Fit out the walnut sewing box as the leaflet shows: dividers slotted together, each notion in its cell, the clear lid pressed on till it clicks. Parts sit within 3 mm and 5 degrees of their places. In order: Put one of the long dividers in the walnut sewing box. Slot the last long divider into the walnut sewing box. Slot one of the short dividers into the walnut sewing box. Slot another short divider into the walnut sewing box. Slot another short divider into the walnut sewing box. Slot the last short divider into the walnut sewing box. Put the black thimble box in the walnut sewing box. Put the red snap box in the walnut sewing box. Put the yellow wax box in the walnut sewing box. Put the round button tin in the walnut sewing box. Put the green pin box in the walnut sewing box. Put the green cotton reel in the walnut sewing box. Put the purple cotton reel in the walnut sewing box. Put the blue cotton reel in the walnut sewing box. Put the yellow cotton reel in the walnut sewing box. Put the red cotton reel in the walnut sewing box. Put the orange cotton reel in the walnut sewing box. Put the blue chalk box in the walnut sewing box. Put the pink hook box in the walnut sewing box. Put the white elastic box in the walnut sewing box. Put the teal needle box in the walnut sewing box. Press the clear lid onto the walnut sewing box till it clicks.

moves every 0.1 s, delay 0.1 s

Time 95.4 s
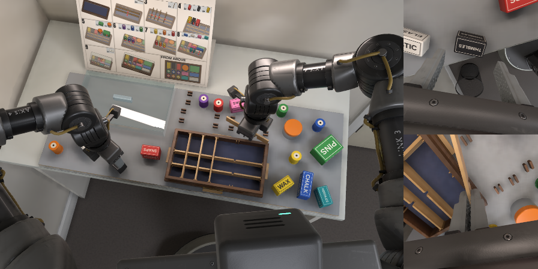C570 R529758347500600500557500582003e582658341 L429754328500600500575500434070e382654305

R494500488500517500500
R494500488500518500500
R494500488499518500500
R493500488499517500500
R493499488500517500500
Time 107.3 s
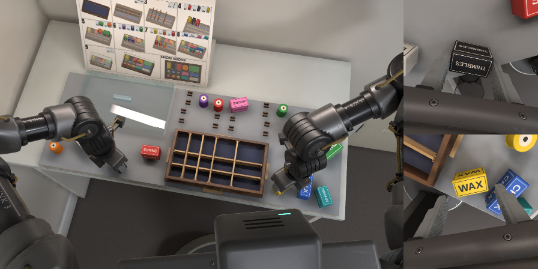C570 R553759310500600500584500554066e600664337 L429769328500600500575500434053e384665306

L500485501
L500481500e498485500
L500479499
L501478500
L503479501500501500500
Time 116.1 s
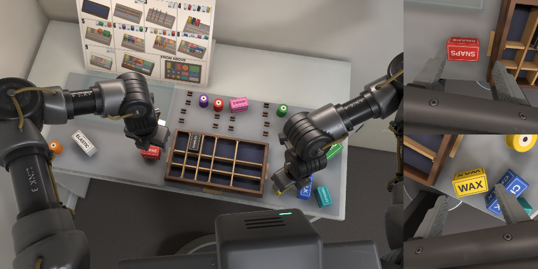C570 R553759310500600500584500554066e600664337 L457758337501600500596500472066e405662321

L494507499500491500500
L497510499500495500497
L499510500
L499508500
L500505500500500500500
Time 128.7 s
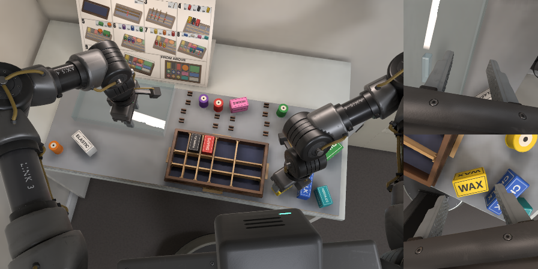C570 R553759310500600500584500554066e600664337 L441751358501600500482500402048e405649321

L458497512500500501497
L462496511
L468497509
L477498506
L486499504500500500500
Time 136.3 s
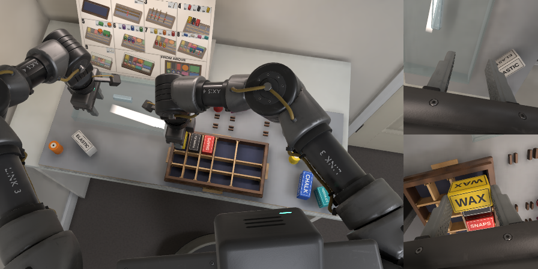C570 R478759344500600500517500599054e530660329 L417749365500600500483500401044e397646317

hold
hold
hold
R501500500
R501501500
R501503500
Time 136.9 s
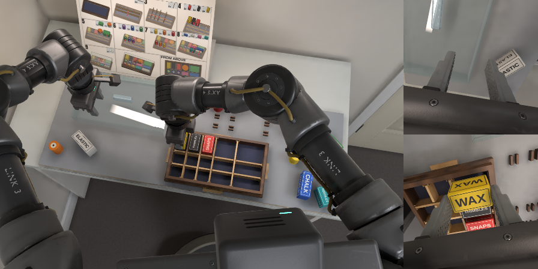C570 R478760344500600500517500599054e530661329 L417749365500600500483500401044e397646317

R501505500
R500506500
R500507500
R500507499
R500508499
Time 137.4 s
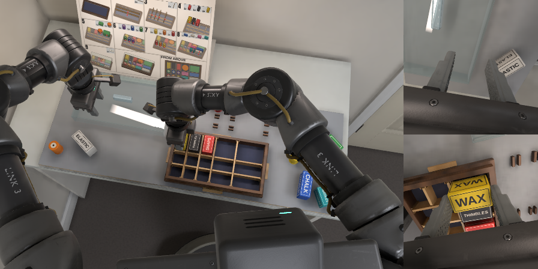C570 R479763344500600500517500599054e530663328 L417749365500600500483500401044e397646317

R500508500
R500509500
R500507500e502511499
R500505500
R500504500
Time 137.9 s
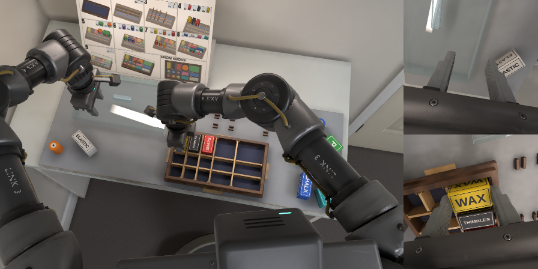C570 R478767344500600500517500599054e529667327 L417749365500600500483500401044e397647317

R500503500
hold
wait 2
R500500500500500500514
R500500500500500500510
R500500499
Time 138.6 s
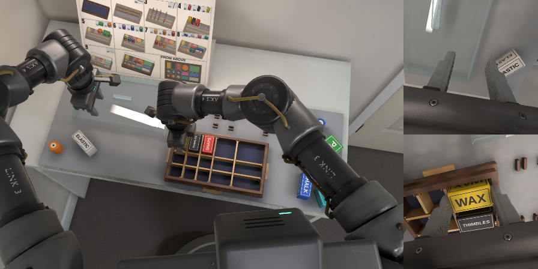C570 R478768345500600500517500599054e529669327 L417749365500600500483500401044e397647317

hold
hold
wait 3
R501498500
R501495500
R500490500
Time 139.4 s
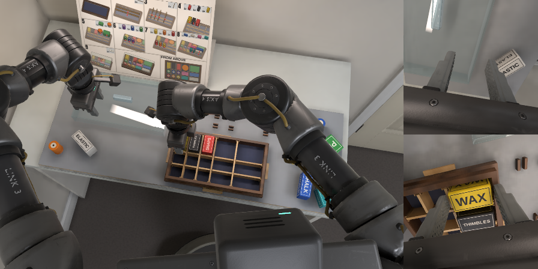C570 R479768344500600500517500599064e529668327 L417749365500600500483500401044e397647317

R499486500
R500483500
R503481500
R509483501
R516486502
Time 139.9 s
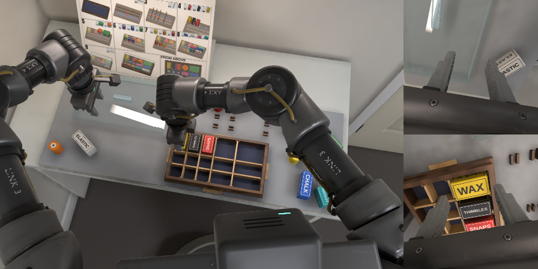C570 R479760344500600500517500599064e531663329 L417749365500600500483500401044e397647317

R527491503
R536495505
R543498505
R545499505500500500505
R545500505
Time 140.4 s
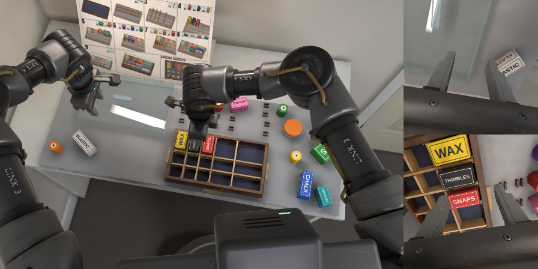C570 R496756346500600500517500599064e546658336 L417749365500600500483500401044e397647317

R544500505
R543500505499500500497
R544500505
R545500505
R546500505
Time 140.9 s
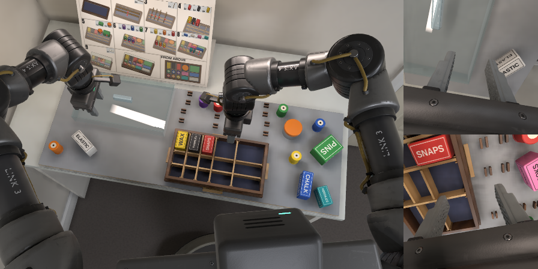C570 R519756349500600500517500599066e569657341 L417749365500600500483500401044e397647317

R545500505
R544500505
R544499505
R543499505500500500505
R544500505
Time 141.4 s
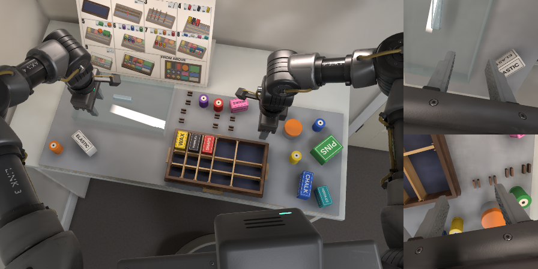C570 R542756352500600500517500599066e590655340 L417749365500600500483500401044e397647317

R543501504
R539502504500500500497
R533504503
R523507503
R514510502
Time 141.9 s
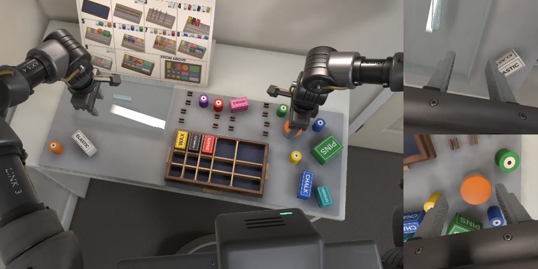C570 R561757354499600500517500599068e608654336 L418749365500600500483500401044e397647317

R506512501
R502512500
R500508500
R500505500
hold
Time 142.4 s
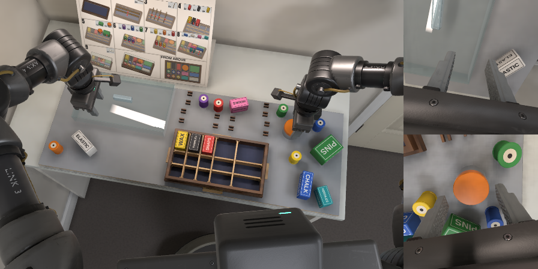C570 R564762355500600500517500599068e610658335 L417749365500600500483500401044e397647317

hold
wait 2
R500502500
R500504500
R500506500
R499507500
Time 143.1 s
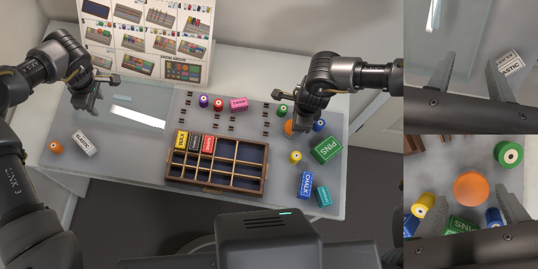C570 R564764354500600500517500599068e610659335 L417749365500600500483500401044e397647317

R499508500
R500508500
R500509500
R500508501
R500506501
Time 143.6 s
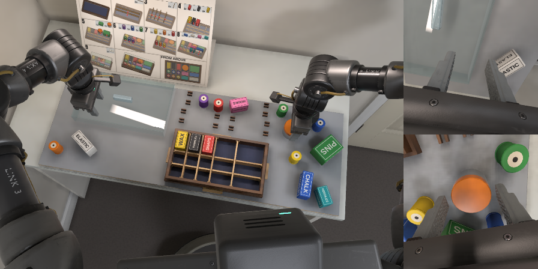C570 R564768355500600500517500599068e609662335 L417749365500600500483500401044e397647317

R500504500e497500501
hold
hold
R500500500
hold
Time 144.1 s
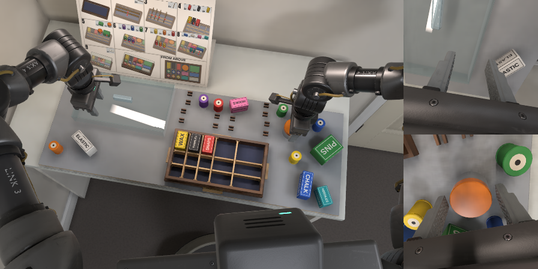C570 R564770355500600500517500599068e608662335 L417749365500600500483500401044e397647317

hold
R500500500500500500495
hold
R500500500500500500495
hold
R500500499500500500495
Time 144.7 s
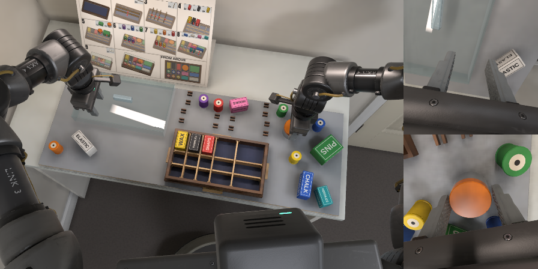C570 R564770355500600500517500599058e608662335 L417749365500600500483500401044e397647317

hold
R500500500500500500495
hold
R500500500500500500495
R500500500500500500504
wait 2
R500498500
R500495500
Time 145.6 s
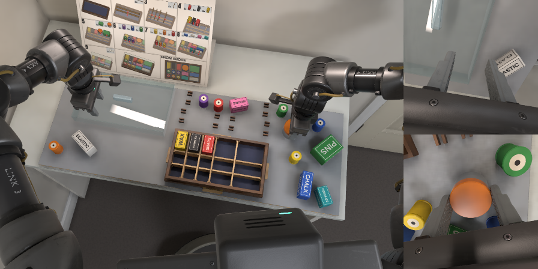C570 R564770355500600500517500599054e608662335 L417749365500600500483500401044e397647317

R500489500
R500484500
R500480500
R500478499
R498477499
